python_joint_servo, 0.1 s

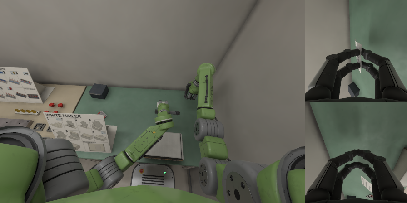R joints 5 11 51 47 56 -133 -133, 598 -218 1031, 7 11 -99, -100 2 -7, 0, tips 18 -3 146, 18 7 146, -18 6 146, -18 -3 146. L joints -45 -31 58 78 -12 -82 70, 504 -38 1036, 77 -1 -64, -64 1 -77, 0, tips 19 12 145, 18 2 137, -18 4 136, -18 16 144. Torso joints 842. Base. Head 4 56. Camera 105 2 1677, 55 4 -83, 7 -100 0
right.servo_j([0.090, 0.199, 0.888, 0.814, 0.970, -2.322, -2.325])
right.gripper.move(0.000)
right.move_thumb(0.018, -0.003, 0.146)
right.move_index(0.018, 0.007, 0.146)
right.move_middle(-0.018, 0.006, 0.146)
right.move_ring(-0.018, -0.003, 0.146)
left.servo_j([-0.791, -0.542, 1.018, 1.368, -0.203, -1.432, 1.216])
left.gripper.move(0.000)
left.move_thumb(0.019, 0.012, 0.145)
left.move_index(0.018, 0.002, 0.137)
left.move_middle(-0.018, 0.004, 0.136)
left.move_ring(-0.018, 0.016, 0.144)
torso.move(0.842)
base.move(0.000, 0.000, 0.000)
head.move(0.069, 0.979)

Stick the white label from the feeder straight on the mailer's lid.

right.servo_j([0.090, 0.200, 0.888, 0.815, 0.969, -2.321, -2.325])
right.move_thumb(0.018, 0.022, 0.130)
right.move_index(0.018, -0.029, 0.121)
right.move_middle(-0.018, -0.028, 0.121)
right.move_ring(-0.018, 0.032, 0.120)
left.servo_j([-0.785, -0.544, 1.019, 1.370, -0.197, -1.428, 1.207])
left.move_thumb(0.019, 0.002, 0.141)
left.move_index(0.018, 0.008, 0.134)
left.move_middle(-0.018, 0.009, 0.133)
left.move_ring(-0.018, 0.011, 0.142)
